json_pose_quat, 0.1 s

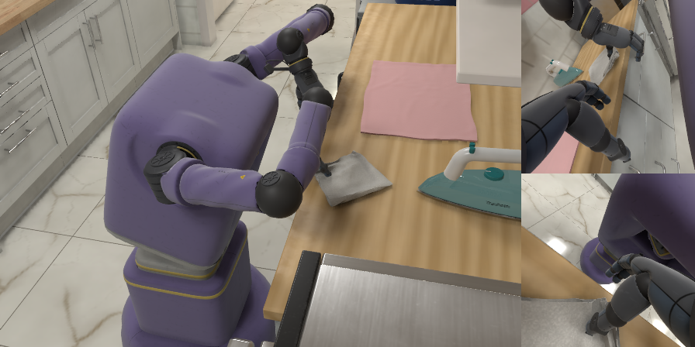R 434 -89 896, 42 -2 -91, -90 3 -42, 76, tips 17 -5 105, 26 86 106, 7 86 106. L 392 119 946, 7 8 -99, -69 73 1, 75, tips 17 5 106, 26 -86 107, 7 -86 107. Camera 656 -1144 1730, -25 76 -61, 96 27 -6
{"right": {"position": [0.434, -0.089, 0.896], "rotation": [0.150, -0.677, 0.703, -0.158], "gripper": 0.076, "thumb": [0.017, -0.005, 0.105], "index": [0.026, 0.086, 0.106], "middle": [0.007, 0.086, 0.106]}, "left": {"position": [0.392, 0.119, 0.946], "rotation": [0.048, -0.370, 0.928, 0.025], "gripper": 0.075, "thumb": [0.017, 0.005, 0.106], "index": [0.026, -0.086, 0.107], "middle": [0.007, -0.086, 0.107]}}

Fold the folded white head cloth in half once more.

{"right": {"position": [0.434, -0.089, 0.895], "thumb": [0.017, -0.006, 0.105], "index": [0.026, 0.086, 0.107], "middle": [0.007, 0.086, 0.107]}, "left": {"position": [0.392, 0.119, 0.947], "index": [0.026, -0.085, 0.106], "middle": [0.007, -0.085, 0.107]}}
